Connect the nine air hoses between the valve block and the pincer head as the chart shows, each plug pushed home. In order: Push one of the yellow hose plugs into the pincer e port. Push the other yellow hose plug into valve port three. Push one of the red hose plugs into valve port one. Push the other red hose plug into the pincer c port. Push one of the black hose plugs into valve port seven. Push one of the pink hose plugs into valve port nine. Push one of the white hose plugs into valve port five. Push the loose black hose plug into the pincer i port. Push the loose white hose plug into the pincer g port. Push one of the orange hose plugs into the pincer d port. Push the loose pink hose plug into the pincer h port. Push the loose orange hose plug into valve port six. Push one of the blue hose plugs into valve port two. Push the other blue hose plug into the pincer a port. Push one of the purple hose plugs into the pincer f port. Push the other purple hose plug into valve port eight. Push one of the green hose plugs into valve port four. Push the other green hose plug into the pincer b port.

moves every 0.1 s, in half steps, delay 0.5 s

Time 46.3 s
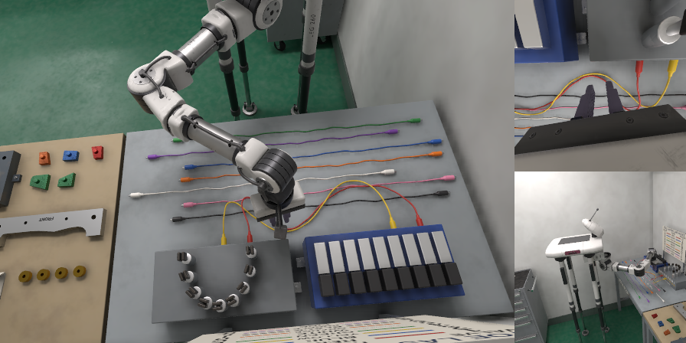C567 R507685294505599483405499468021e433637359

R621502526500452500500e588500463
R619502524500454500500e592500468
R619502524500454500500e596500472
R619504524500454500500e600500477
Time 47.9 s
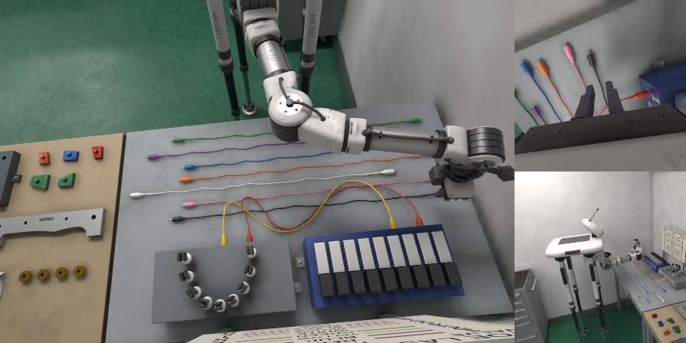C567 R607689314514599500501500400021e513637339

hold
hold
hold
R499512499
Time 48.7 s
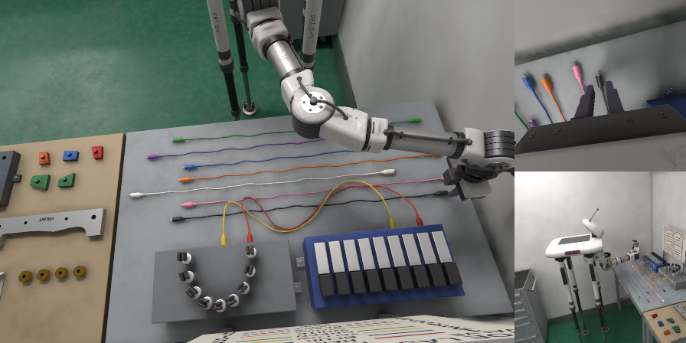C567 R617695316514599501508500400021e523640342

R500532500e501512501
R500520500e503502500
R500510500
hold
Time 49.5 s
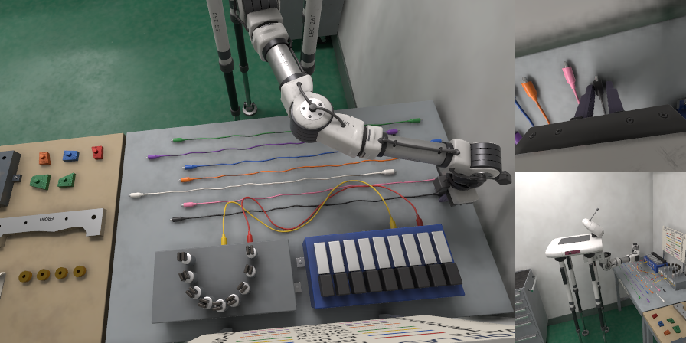C567 R616706316514599501510500401021e522646343

hold
hold
hold
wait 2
R497484497500502500500
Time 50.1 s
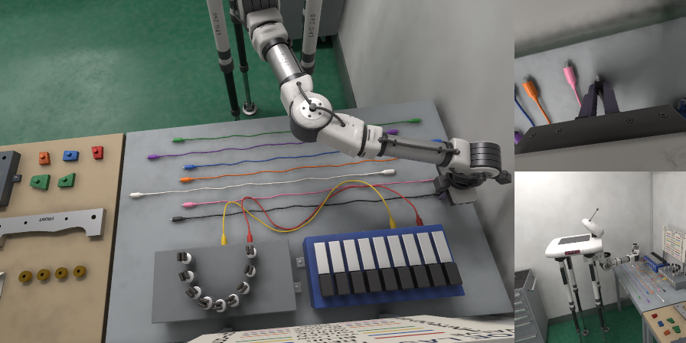C567 R616706316514599501510500401012e522646342

R490462495500508500500
R471434494500524500500
R445424493500538500500
R420442489500550500500e418468478
R404472487501556501500e405478481
R400492485501558501500
R403498485501558501500
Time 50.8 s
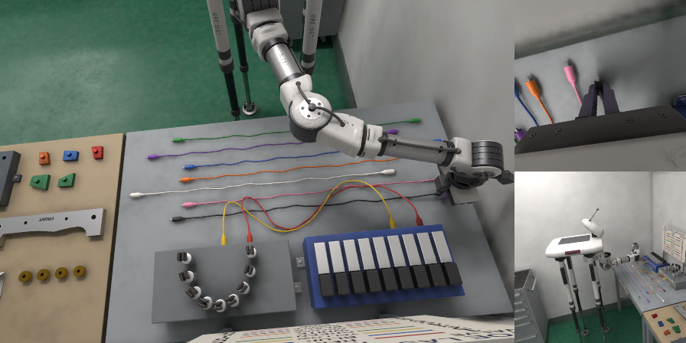C567 R616703315514599501508500400012e521644342

R406502488503558500500
R407502490501556499500e415494501
R407500487500556500500
R407500487501558501500
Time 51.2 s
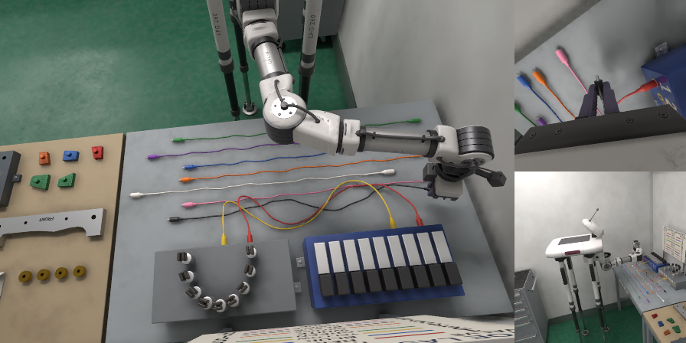C567 R601691313514599496474499403012e505638338

R406504488501558501500
R403504485501558501500e423496516
R398502482500556500500
R398504477500556500500
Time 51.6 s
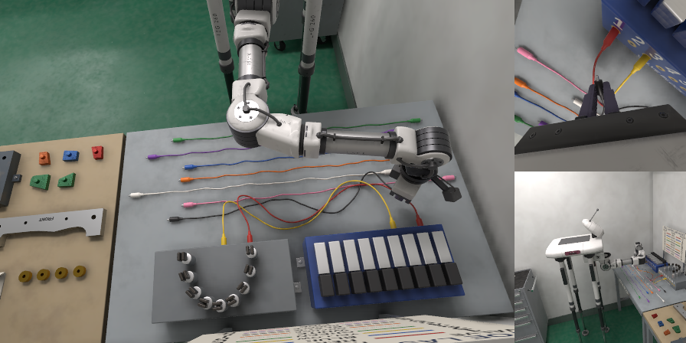C567 R581691311512599491437500422012e486638337

R417514459501548501500
R443524443501536501500
R473524443499520501500e502506496
R492518456499508501500e510500496
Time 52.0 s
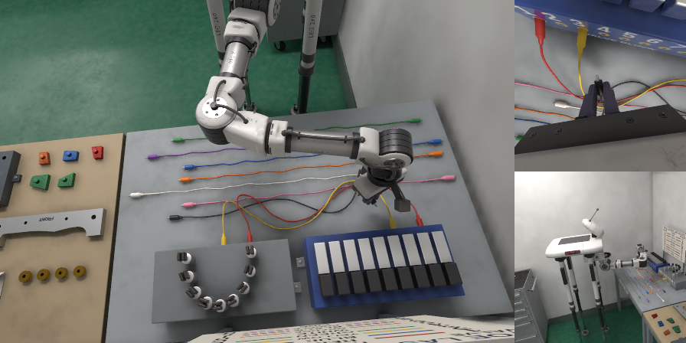C567 R561691308507599488411500455012e470638340

R500508473
R499504487
hold
hold
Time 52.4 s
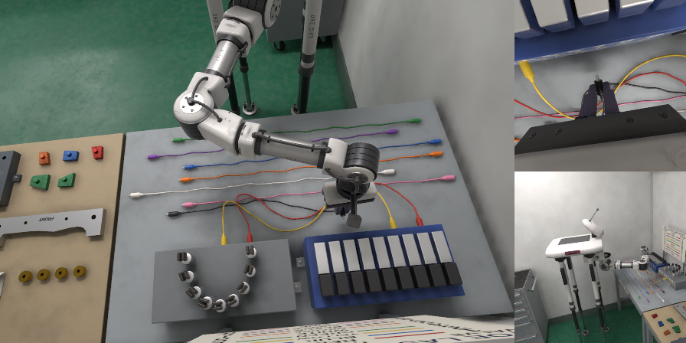C567 R543694300502599487401500488012e459640343

hold
hold
R502500496
R502500490
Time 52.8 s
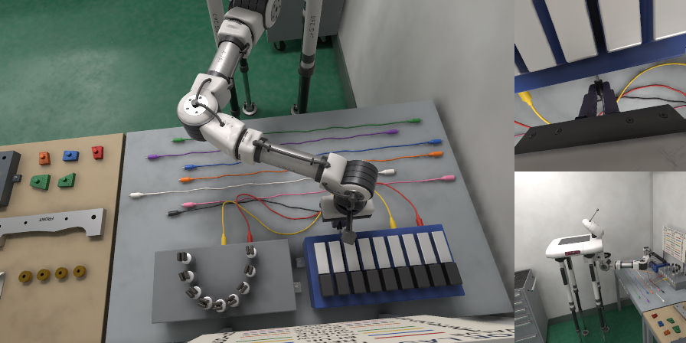C567 R542697294501599486400500492012e461640343

R502500485
R501500483
R501502483
R502502482
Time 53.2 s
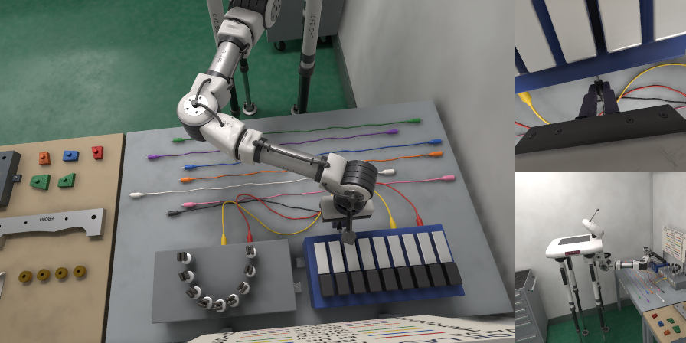C567 R542697293501599486400500492012e461640343

R502502479
R501502477
R501502483
R501502486496500498500
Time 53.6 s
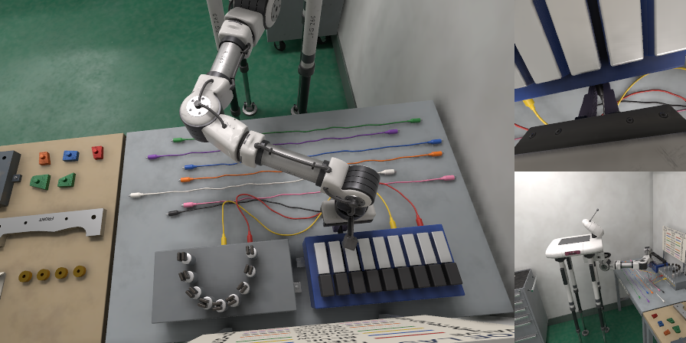C567 R542697291501599487400500492012e462640342

R500502494
R500502500
R500502503
hold
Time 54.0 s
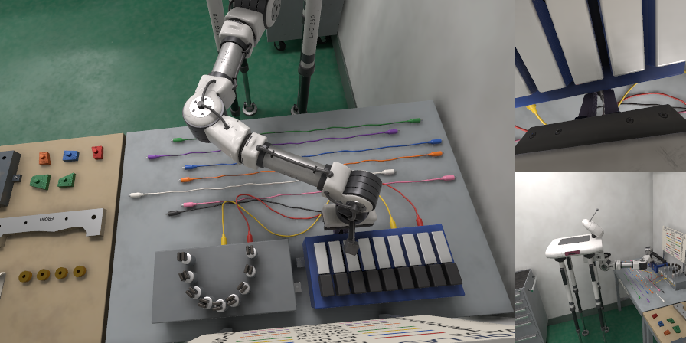C567 R543697289500599488400499492012e464641342

hold
R499500501500500500514
R499500501500500500509
hold
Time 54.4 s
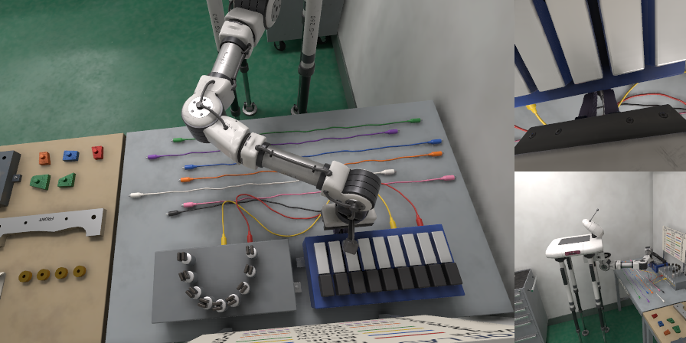C567 R543697289501599486400500492012e463641342

hold
hold
hold
R501498501
R501482507
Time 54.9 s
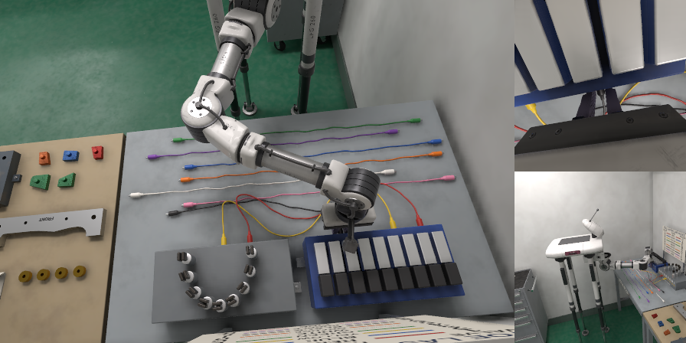C567 R542697289501599486400500492025e463641342

R505462517500498500500e496478501
R525444534500486500500
R553442546500472500500
R583466549501458501500e549480485
R603490545500448500500e563490483
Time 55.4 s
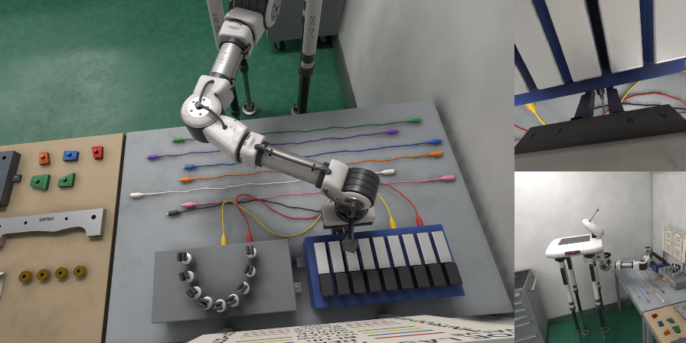C567 R542696290501599486400500492021e463641342

R607502541500442500500e572498484
R600504539500442500500e571502487
R596502537500442500500
R592504536501442499500
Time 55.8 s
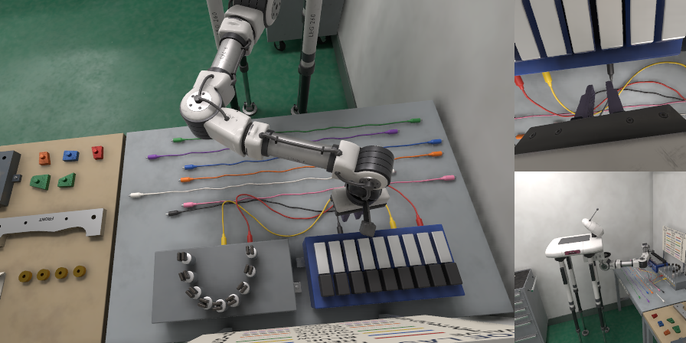C567 R550686297503599486402500478021e464636341

R592504536501442499500
R592504536500442500500e572502499
R593504537500442500500e581496503
R596504537499442499500
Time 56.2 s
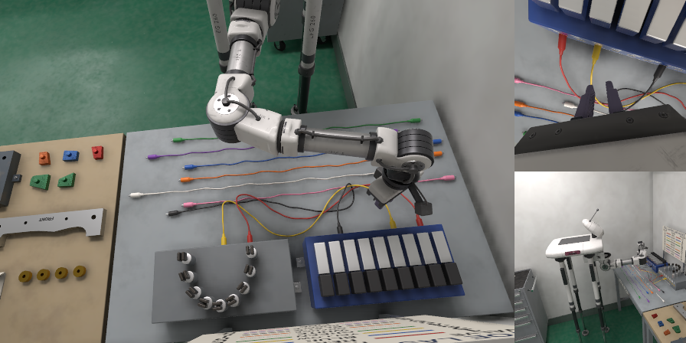C567 R572686306508599488420499440021e479635338

R600506539499442499500
R603508542500444500500
R594520541500450500500e592504522
R580530535499460499500
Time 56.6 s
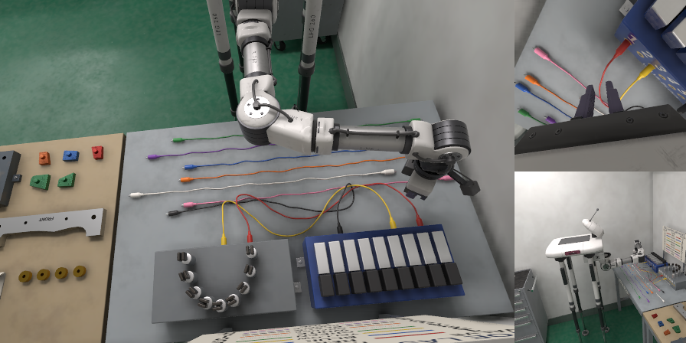C567 R591686313512599494452500412021e494636337

R558530526499474499500
R537528517500486500500
R519518509
R508508503
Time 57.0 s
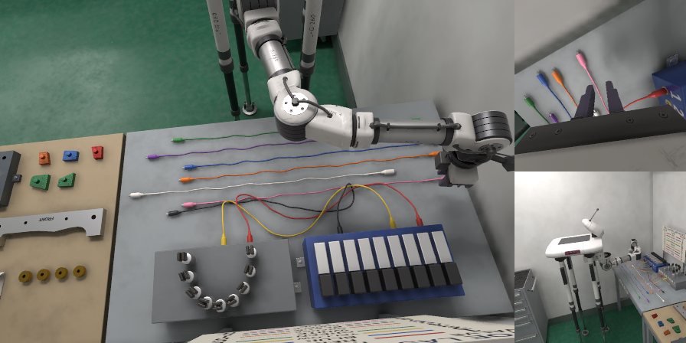C567 R612688322513599499491500400021e513637339

R503502500499500499500
hold
hold
hold
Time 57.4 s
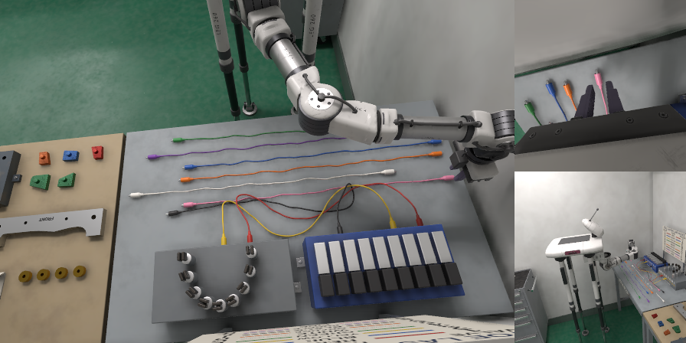C567 R623694327513599502509500400021e526640344

R499512501
R500526503
R499538501
R499542501500498500500
R499540501
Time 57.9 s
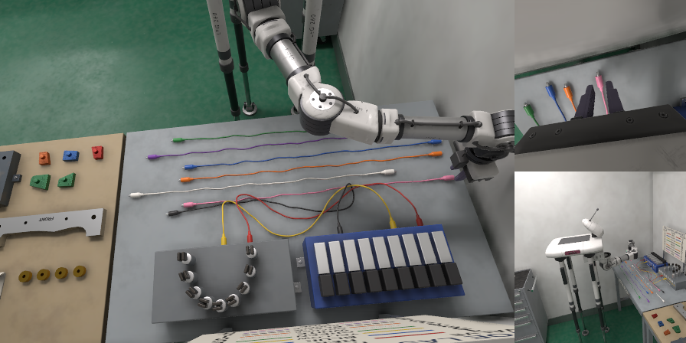C567 R624695327514599501509500400021e527640344

R500532500
R500520500
R500510500
hold
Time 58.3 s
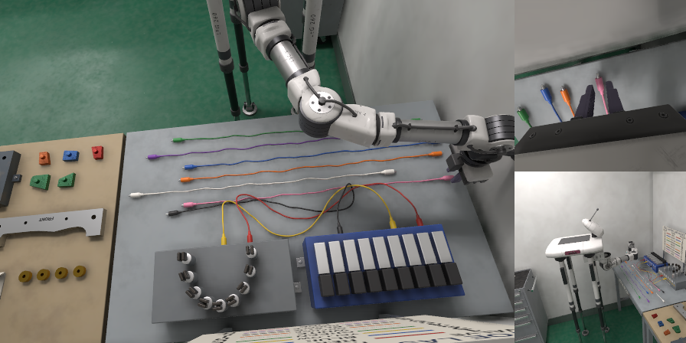C567 R624701327514599501509500400021e527643344

R500504500500500500478
hold
hold
hold
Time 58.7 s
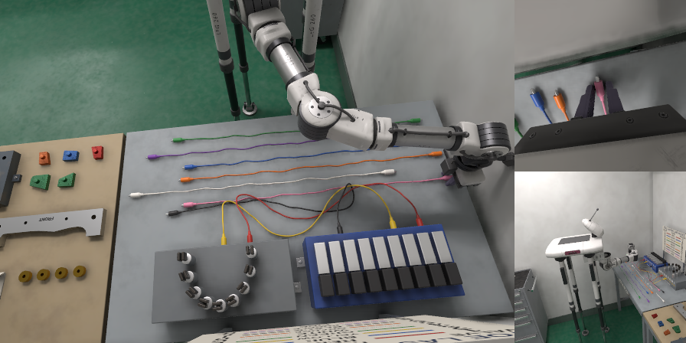C567 R624706327514599501510500400021e527647344

hold
hold
hold
hold
R497486497500502500500e497484497
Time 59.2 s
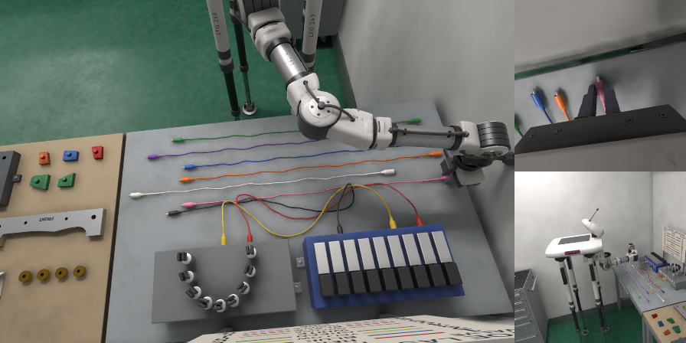C567 R624706328514599501510500400013e527647344

R490464495500506500500
R472434493500516500500
R448424490500528500500
R417440480500538500500e414470473
R395470474501546501500e395480474
R381490470503550500500
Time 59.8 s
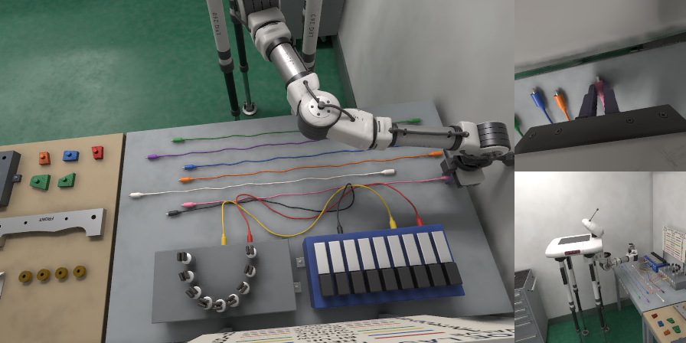C567 R623705327514599501509500400012e527646344

R380498471501552501500
R380500471501554501500e390498495
R381502473501556501500e394496502
R380502471501558501500e392498509
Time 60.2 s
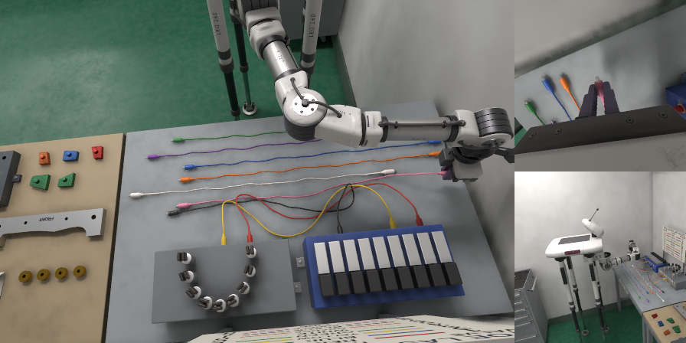C567 R613692325514599498491499400012e515639340

R380504471500558500500e397504515
R380504471500556500500e404502519
R381502473501556501500e408498524
R380502471501554501500e411500530
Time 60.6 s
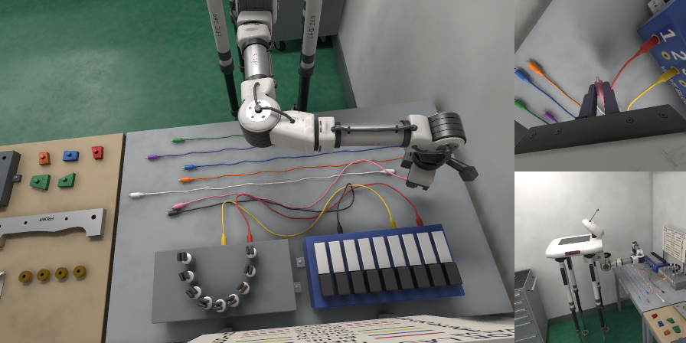C567 R588691319513599493455500411012e492639337

R381502470500552500500e410504535
R381502467500548500500e416500538
R389508463501544501500e432500535
R416514449501536501500
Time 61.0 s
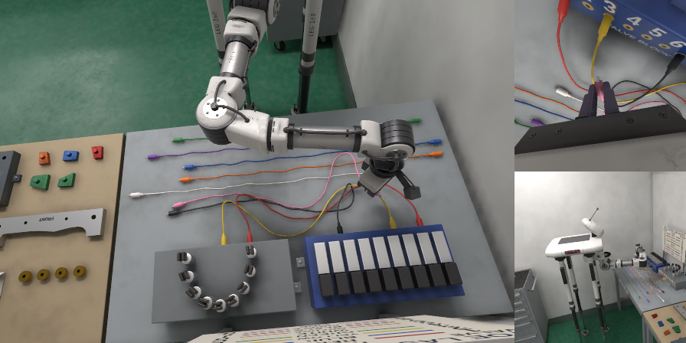C567 R563691313509599489422500437012e470639340

R448522437500528500500
R477522442500516500500
R494518457
R501510475499500501500
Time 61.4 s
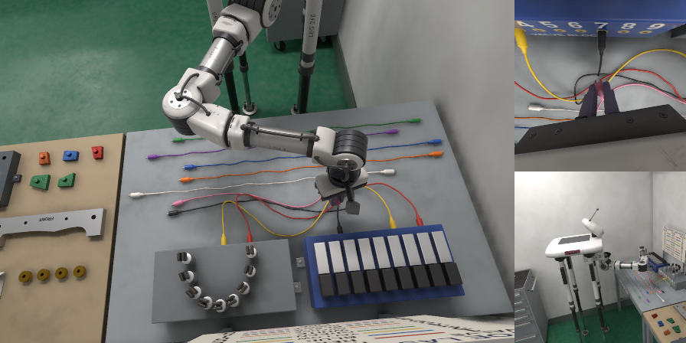C567 R538692307505599486404500471012e451639347

R502504487
hold
hold
hold
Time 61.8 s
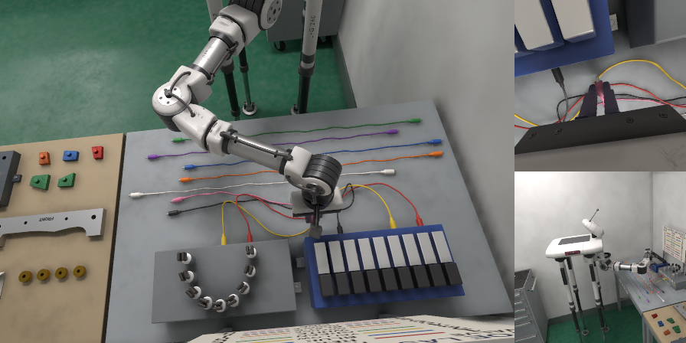C567 R525695295502599487400501492012e446641350

hold
hold
hold
R500498494
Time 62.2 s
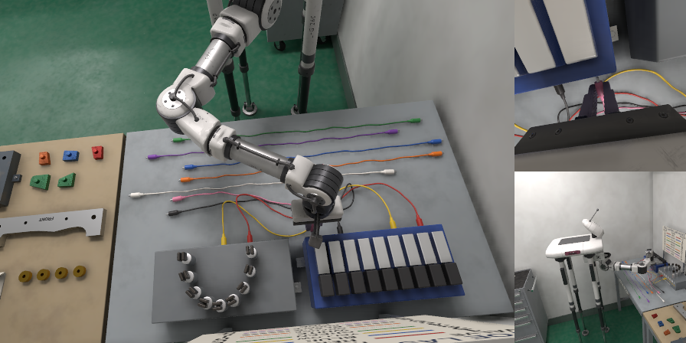C567 R525697292501599486400500492012e448642349

R502496490
R504496486
R502498485
R501500483
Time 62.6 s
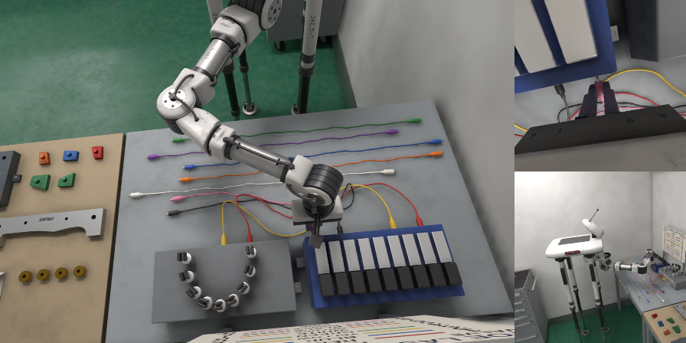C567 R525697292501599486400500492012e448642349

R501500483e506496497
R502498482e506494497
R502498479e506496497
Re506498497
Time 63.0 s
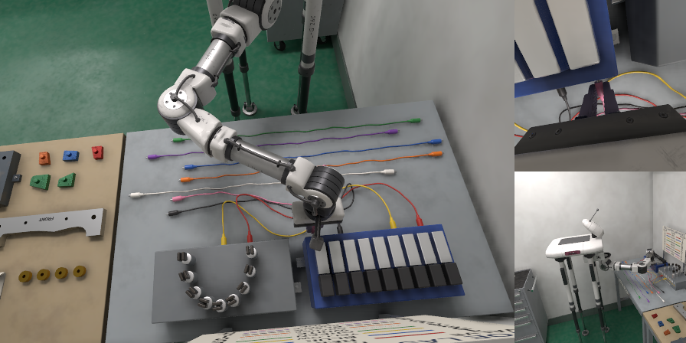C567 R525696290501599486400500492012e449642348

hold
R502498496
R500498503
R500498506
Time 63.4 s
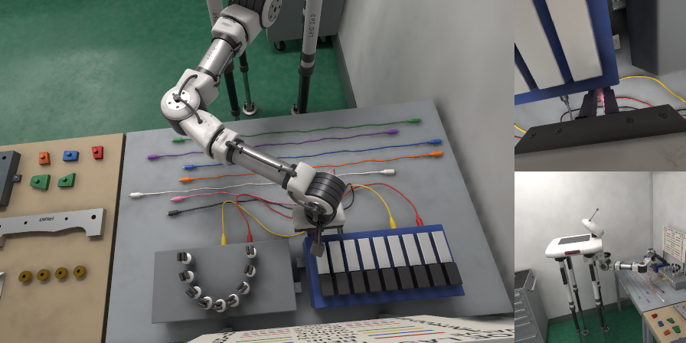C567 R526696288501599488400500492012e451641347

hold
hold
R501498504500500500515
R501498504500500500509
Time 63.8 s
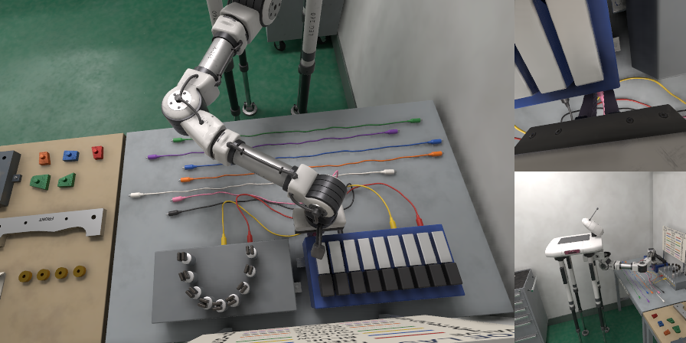C567 R526696287501599488400500492012e452641347

hold
hold
hold
hold
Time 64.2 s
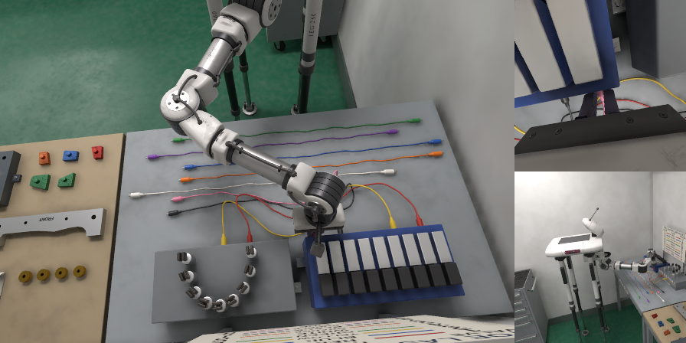C567 R526696287501599486400500492012e451641347

R499498501
R500482508
R502464517500498500500
R518448532500486500500
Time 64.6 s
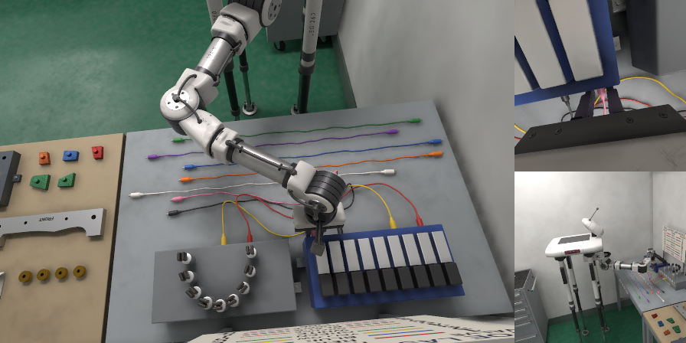C567 R526696288501599486400500492021e451641347

R536444548500472500500
R557462557500460500500e512478492
R571488557501450501500e528488486
R577502552501446501500e538500482
R574504549501446499500e536504483
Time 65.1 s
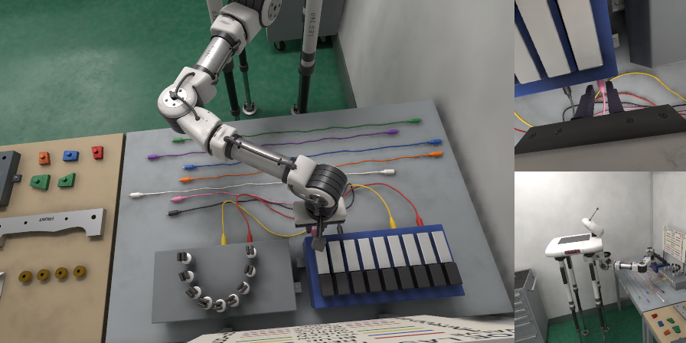C567 R526691290501599486400500490021e450640348

R570504547501444499500
R566504546500444500500
R564504544500446500500
R564504544500446500500
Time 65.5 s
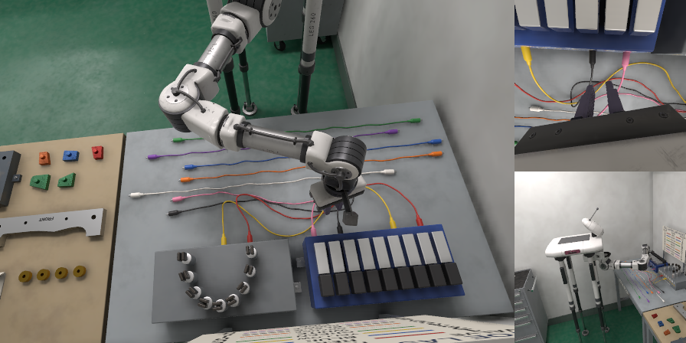C567 R539685302505599487408499460021e452636346

R567506544500446500500e546500485
R569506546501446499500
R571508546501446499500
R573510547500446500500
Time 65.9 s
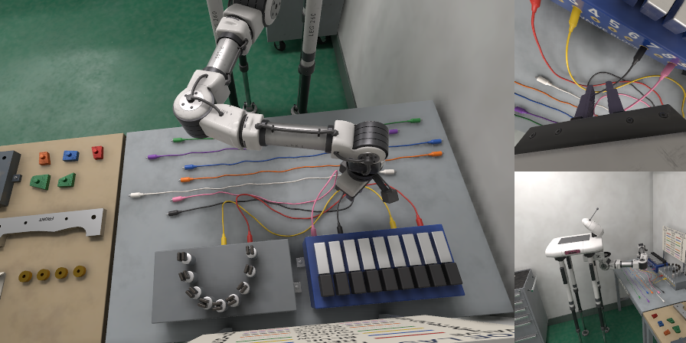C567 R553686312510599490432500427021e460637343

R567522547500452500500
R557532542500460500500e548512494
R542532532500474500500
R529526523499486499500
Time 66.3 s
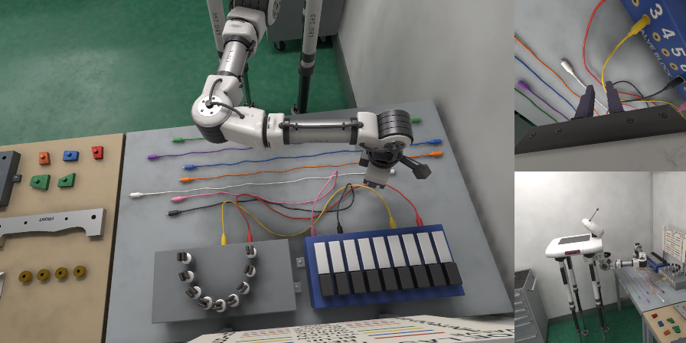C567 R567687321513599495465500406021e470638340

R515518513
R505508506
R501502501500500500500
hold
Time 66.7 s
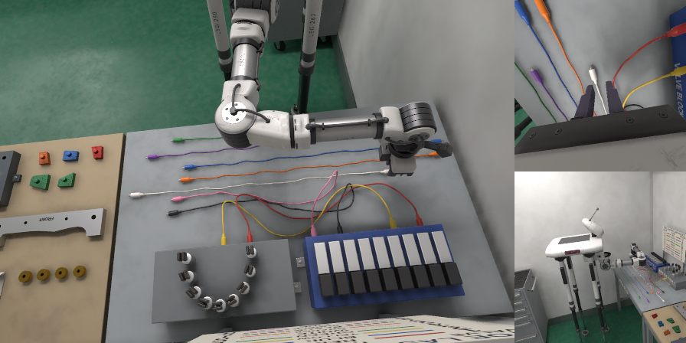C567 R581692330513599500498500400021e482641338

hold
R500512500
R499524501
R499536501500502500500
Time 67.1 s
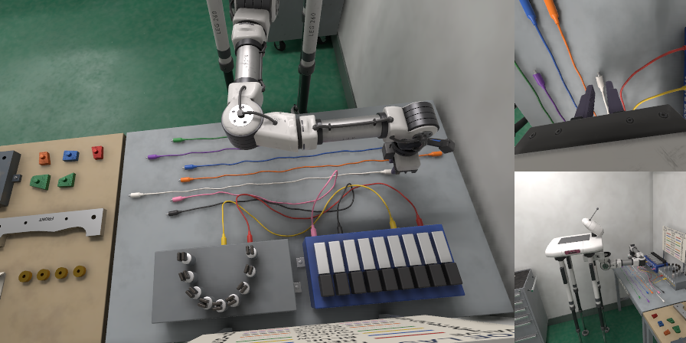C567 R584695333514599500501500400021e485642337

R499540501
R499540501500502500500
R500532500e499510501
R500520500
R500508500
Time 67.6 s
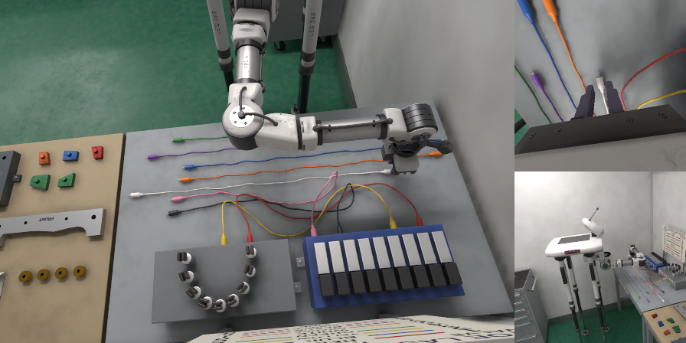C567 R584697333514599500501500400021e485644338

R500504500
R500504500500500500479
hold
hold
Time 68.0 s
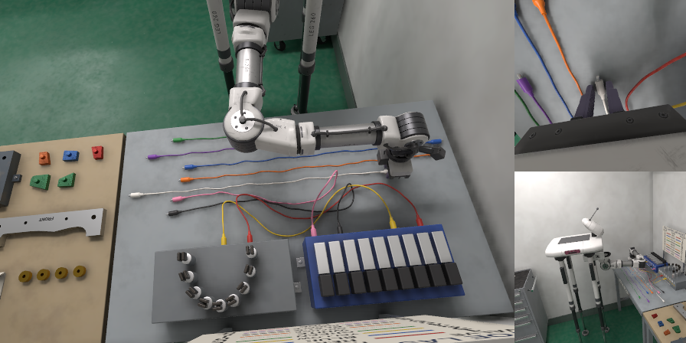C567 R583705333514599500500500400021e485648338

hold
hold
hold
hold
hold
